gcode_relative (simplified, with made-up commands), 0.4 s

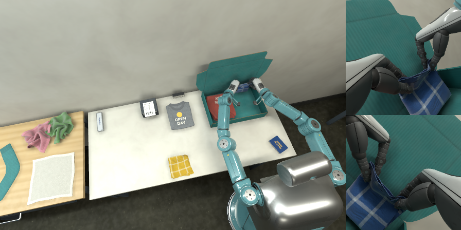R 862 -50 126, 62 10 -78, 77 8 63, 0, tips 14 38 126, 21 51 126, 5 51 126. L 865 40 126, 40 -51 -76, -67 39 -63, 0, tips 15 -38 127, 22 -51 126, 4 -51 127. Base. Camera 166 587 1344, 43 -4 -90, -20 -98 -5

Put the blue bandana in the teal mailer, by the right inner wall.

T1 G91 G1 X-11.1 Y-0.6 Z-12.8 A-0.1 B0.7 C0.0 S0.0
T2 G91 G1 X-10.4 Y0.3 Z-12.8 A0.3 B0.4 C0.0 S0.0
